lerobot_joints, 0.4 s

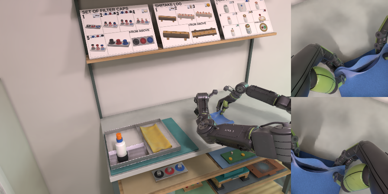R joints 63 11 -44 52 49 -68 36, 664 -64 32, -19 39 -90, 98 -1 -21, 0, tips 16 41 122, 24 56 124, 6 55 124, -10 43 56, -22 42 51. L joints 65 14 -55 55 57 -65 40, 657 49 31, -19 -39 -90, -98 2 20, 0, tips 16 -43 123, 23 -56 125, 6 -55 124, -10 -43 56, -22 -41 51. Torso joints 409. Base. Camera -248 731 699, 88 -26 -41, -32 -94 -9
{"right_j1.pos": 62.8, "right_j2.pos": 11.1, "right_j3.pos": -44.3, "right_j4.pos": 52.5, "right_j5.pos": 49.3, "right_j6.pos": -68.4, "right_j7.pos": 35.7, "right_grip.pos": 0, "right_thumb_x.pos": 15.9, "right_thumb_y.pos": 41.4, "right_thumb_z.pos": 122.4, "right_index_x.pos": 23.7, "right_index_y.pos": 56.3, "right_index_z.pos": 124.4, "right_middle_x.pos": 6.0, "right_middle_y.pos": 54.8, "right_middle_z.pos": 123.8, "right_ring_x.pos": -10.1, "right_ring_y.pos": 43.1, "right_ring_z.pos": 55.8, "right_little_x.pos": -22.0, "right_little_y.pos": 41.9, "right_little_z.pos": 50.8, "left_j1.pos": 65.4, "left_j2.pos": 13.6, "left_j3.pos": -54.7, "left_j4.pos": 54.9, "left_j5.pos": 56.6, "left_j6.pos": -64.6, "left_j7.pos": 39.6, "left_grip.pos": 0, "left_thumb_x.pos": 15.8, "left_thumb_y.pos": -42.9, "left_thumb_z.pos": 122.6, "left_index_x.pos": 23.4, "left_index_y.pos": -56.0, "left_index_z.pos": 124.6, "left_middle_x.pos": 6.2, "left_middle_y.pos": -55.0, "left_middle_z.pos": 124.5, "left_ring_x.pos": -10.1, "left_ring_y.pos": -42.6, "left_ring_z.pos": 56.5, "left_little_x.pos": -21.9, "left_little_y.pos": -41.5, "left_little_z.pos": 51.5, "t1.pos": 409.1, "forward.pos": 0.0, "left.pos": 0.0, "turn_left.pos": 0.0}

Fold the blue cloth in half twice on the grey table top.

{"right_j1.pos": 63.5, "right_j2.pos": 10.2, "right_j3.pos": -44.1, "right_j4.pos": 50.2, "right_j5.pos": 48.9, "right_j6.pos": -65.9, "right_j7.pos": 34.2, "right_grip.pos": 26, "right_thumb_x.pos": 14.7, "right_thumb_y.pos": 24.9, "right_thumb_z.pos": 124.2, "right_index_x.pos": 23.4, "right_index_y.pos": 68.3, "right_index_z.pos": 125.3, "right_middle_x.pos": 6.3, "right_middle_y.pos": 68.1, "right_middle_z.pos": 125.2, "right_ring_x.pos": -10.0, "right_ring_y.pos": 40.2, "right_ring_z.pos": 65.4, "right_little_x.pos": -21.9, "right_little_y.pos": 40.0, "right_little_z.pos": 56.0, "left_j1.pos": 65.9, "left_j2.pos": 12.5, "left_j3.pos": -54.6, "left_j4.pos": 52.3, "left_j5.pos": 55.9, "left_j6.pos": -62.1, "left_j7.pos": 38.0, "left_grip.pos": 25, "left_thumb_x.pos": 15.0, "left_thumb_y.pos": -25.6, "left_thumb_z.pos": 124.6, "left_index_x.pos": 23.7, "left_index_y.pos": -67.7, "left_index_z.pos": 125.3, "left_middle_x.pos": 6.2, "left_middle_y.pos": -67.6, "left_middle_z.pos": 125.4, "left_ring_x.pos": -10.1, "left_ring_y.pos": -41.0, "left_ring_z.pos": 63.2, "left_little_x.pos": -21.4, "left_little_y.pos": -39.5, "left_little_z.pos": 57.1, "t1.pos": 409.1, "forward.pos": -0.1, "left.pos": 0.0, "turn_left.pos": 0.0}
